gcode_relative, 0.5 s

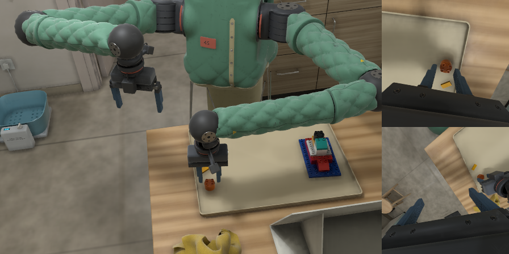R 728 -105 263, 0 0 -100, 0 100 0, 110. L 774 96 47, 0 0 -100, 22 -98 0, 41. Camera 1605 334 1067, -69 -23 -68, -25 97 -8

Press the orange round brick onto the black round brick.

T1 G91 G1 X0.2 Y0.1 Z-0.1
T2 G91 G1 X0.6 Y-0.2 Z-14.6
